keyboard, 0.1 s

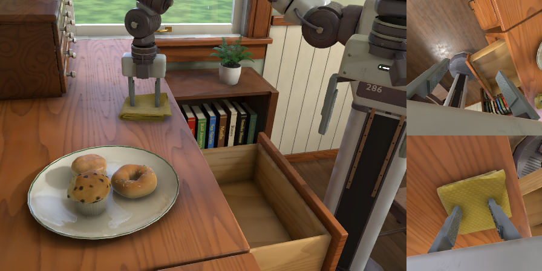R -134 449 913, 0 100 0, 100 0 4, 56. L 256 261 466, 0 100 0, -88 0 48, 104. Camera 1369, 3 51 86, 100 -6 0

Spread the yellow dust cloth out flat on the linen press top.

R> d7 s16 q2
